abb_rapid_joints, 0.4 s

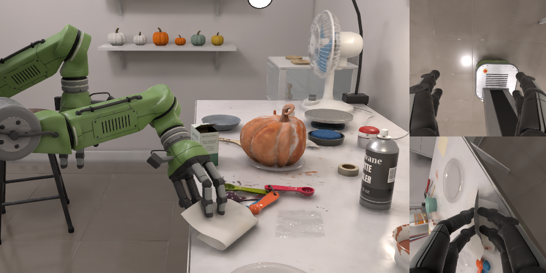R joints -36 35 11 51 94 115 33, 637 -22 798, 43 -59 -68, -59 38 -71, 0, tips 18 -7 149, 18 8 149, -18 10 148, -18 -6 149. L joints 2 -61 84 93 69 -158 156, 329 208 836, 0 0 -100, 0 -100 0, 126, tips 18 74 147, 18 -74 147, -18 -74 147, -18 74 147. Torso joints 619. Camera 617 -774 1187, 1 95 -30, 100 -1 0
T_ROB_R: MoveAbsJ [-36.2,34.6,10.7,50.9,94.0,115.4,32.9], vmax, fine, tool0;
T_ROB_R: g_MoveTo 0.0;
T_ROB_R: Set_thumb [17.8,-7.1,148.5];
T_ROB_R: Set_index [18.4,7.8,148.7];
T_ROB_R: Set_middle [-18.4,9.6,148.2];
T_ROB_R: Set_ring [-18.4,-5.8,148.5];
T_ROB_L: MoveAbsJ [2.4,-61.1,84.4,93.5,68.5,-157.8,156.1], vmax, fine, tool0;
T_ROB_L: g_MoveTo 126.1;
T_ROB_L: Set_thumb [18.4,74.0,146.6];
T_ROB_L: Set_index [18.4,-74.1,146.5];
T_ROB_L: Set_middle [-18.4,-74.1,146.5];
T_ROB_L: Set_ring [-18.4,74.1,146.5];
Set_torso [619.2];

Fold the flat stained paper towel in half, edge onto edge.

T_ROB_R: MoveAbsJ [-36.9,34.7,9.8,50.0,96.4,115.9,33.6], vmax, fine, tool0;
T_ROB_R: g_MoveTo 0.2;
T_ROB_R: Set_thumb [18.4,8.1,141.4];
T_ROB_R: Set_index [18.4,-12.7,139.3];
T_ROB_R: Set_middle [-18.4,-9.4,139.5];
T_ROB_R: Set_ring [-18.4,13.0,139.4];
